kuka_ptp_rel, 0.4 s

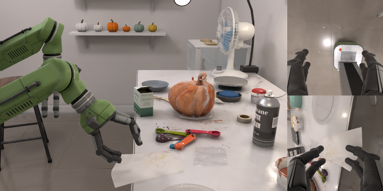R joints -23 -18 49 83 136 91 -12, 582 -62 818, 65 -2 -76, -76 -13 -64, 53, tips 18 -35 147, 18 34 146, -18 33 146, -18 -34 146. L joints 2 -61 84 93 69 -158 156, 329 208 836, 0 0 -100, 0 -100 0, 126, tips 18 74 147, 18 -74 147, -18 -74 147, -18 74 147. Torso joints 619. Camera 617 -775 1187, 1 95 -30, 100 -1 0

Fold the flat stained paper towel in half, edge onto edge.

R: PTP_REL {A1 -3.64, A2 -7.16, A3 -2.65, A4 5.63, A5 -3.94, A6 -4.04, A7 6.08}
R: GRIP(55.7)
R: SET_thumb({thumb_x 0.0, thumb_y -0.9, thumb_z -0.4})
L: PTP_REL {A1 0.02, A2 0.17, A3 0.03, A4 -0.24, A5 0.02, A6 -0.01, A7 -0.01}
